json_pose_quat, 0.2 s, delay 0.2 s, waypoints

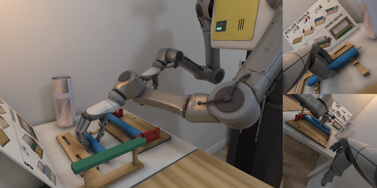R 369 -240 81, 9 3 -100, 93 34 10, 104, tips 9 -10 133, 25 112 135, 7 113 135, -11 113 131. L 653 37 27, 19 8 -98, -91 -35 -21, 32, tips 15 -28 134, 25 -75 135, 7 -76 135, -11 -76 131. Base. Camera 635 615 351, -25 -93 -28, -97 26 1
{"right": {"position": [0.369, -0.240, 0.081], "rotation": [0.027, 0.572, 0.819, 0.040], "gripper": 0.104, "thumb": [0.009, -0.010, 0.133], "index": [0.025, 0.112, 0.135], "middle": [0.007, 0.113, 0.135], "ring": [-0.011, 0.113, 0.131]}, "left": {"position": [0.653, 0.037, 0.027], "rotation": [0.086, -0.819, 0.564, -0.057], "gripper": 0.032, "thumb": [0.015, -0.028, 0.134], "index": [0.025, -0.075, 0.135], "middle": [0.007, -0.076, 0.135], "ring": [-0.011, -0.076, 0.131]}, "base": [0.000, 0.000, 0.000]}

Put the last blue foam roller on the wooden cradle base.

{"left": {"position": [0.654, 0.037, 0.025], "rotation": [0.083, -0.819, 0.565, -0.054], "gripper": 0.020, "thumb": [0.015, -0.033, 0.133], "index": [0.025, -0.072, 0.134], "middle": [0.007, -0.073, 0.134], "ring": [-0.011, -0.073, 0.131]}, "base": [0.001, 0.000, -0.001]}
